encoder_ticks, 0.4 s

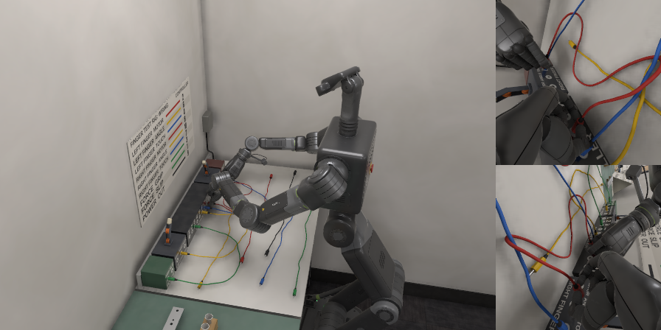R joints 35 38 -36 76 84 -54 -105, 565 -224 56, 62 5 -79, -12 99 -4, 3, tips 18 34 107, 19 58 108, 7 45 62, -10 44 55, -22 42 51. L joints 48 1 -55 60 38 -53 -53, 574 -62 32, 49 19 -85, -8 98 17, 2, tips 20 -35 107, 19 -58 108, 7 -46 62, -10 -43 55, -22 -42 51. Torso joints 365. Base. Camera -180 1482 1296, 29 -80 -53, -94 -34 -1
2445,2476,1634,2917,3001,1439,855,3,18,34,107,19,58,108,7,45,62,-10,44,55,-22,42,51,2591,2056,1419,2733,2477,1447,1449,2,20,-35,107,19,-58,108,7,-46,62,-10,-43,55,-22,-42,51,365,0,0,2048

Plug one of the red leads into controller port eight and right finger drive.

2447,2475,1633,2914,3000,1439,854,1,19,44,102,20,49,103,7,45,62,-10,44,55,-22,42,51,2580,2071,1409,2756,2435,1486,1449,0,21,-56,93,22,-38,94,7,-46,62,-11,-43,55,-22,-42,51,366,0,0,2048
